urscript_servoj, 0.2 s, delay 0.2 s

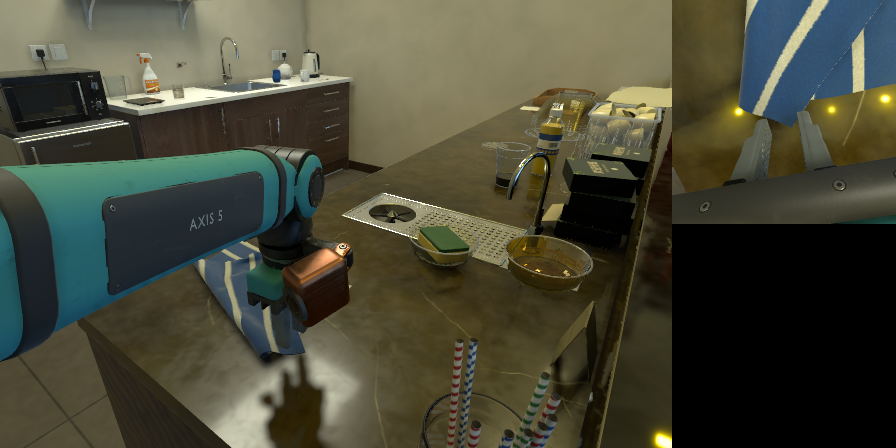R joints -19 -2 104 0 78 102, 604 188 36, 0 0 -100, 99 12 0, 28. Camera 286 -139 424, 71 55 -44, 61 -79 0
servoj([-0.3332, -0.0291, 1.8168, -0.0001, 1.3540, 1.7830])
rq_move(191)

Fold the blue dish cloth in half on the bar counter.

servoj([-0.3323, -0.0227, 1.8269, 0.0002, 1.3302, 1.7727])
